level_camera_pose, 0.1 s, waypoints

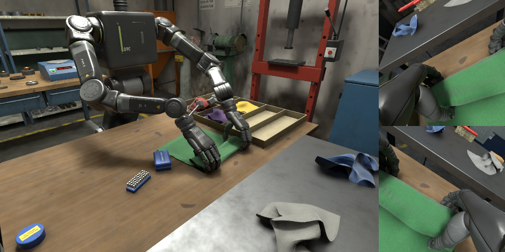R 57 454 689, 11 98 14, 71 2 -70, 83, tips 15 -2 124, 21 96 125, 4 96 125, -13 94 122, -28 95 107. L 177 454 798, -14 98 -11, -71 -2 70, 65, tips 15 -6 125, 21 -86 125, 4 -87 125, -13 -85 122, -27 -84 111. Base. Camera 1272, -1 42 91, 100 2 0
R514613422511598514571502430083t500500500i500500500m500500500r500500500l500500500 L544614449486598489429498570065t500500500i500500500m500500500r500500500l500500500 B500500500

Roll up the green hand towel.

R515613422511598514571502430073t500505500i500494500m500493500r500496500l500498501 L545613449486598489429498570038t501477498i500512500m500506500r500504500l499501498
